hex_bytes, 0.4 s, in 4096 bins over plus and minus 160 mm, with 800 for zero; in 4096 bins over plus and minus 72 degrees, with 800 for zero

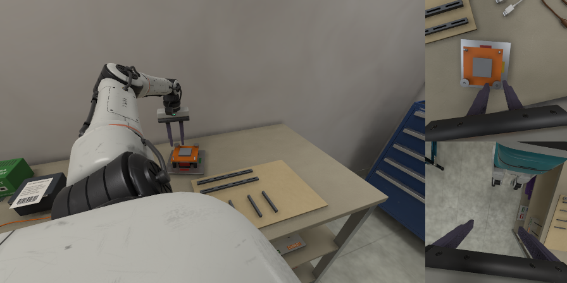R 319 187 -83, 0 100 0, -34 0 94, 128. L -166 459 701, 0 100 0, -98 0 -21, 38. Base. Head 70 33. Camera 1393, 0 54 84, 100 0 0

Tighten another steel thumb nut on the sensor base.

80080080080080080000080680A7FF8017FA561BD3800800800800800
